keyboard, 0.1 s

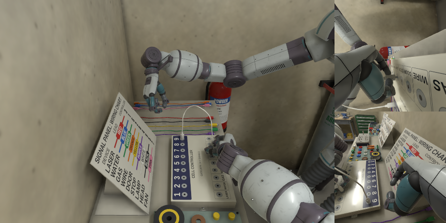R -39 582 869, 40 88 -23, -48 -1 -87, 8, tips 24 38 133, 26 79 135, 9 54 92. L 166 696 753, -54 56 63, -71 10 -70, 1, tips 24 -43 133, 27 -72 136, 8 -56 78. Base. Camera 761, -2 56 83, 100 3 0

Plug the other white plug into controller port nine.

L> x1
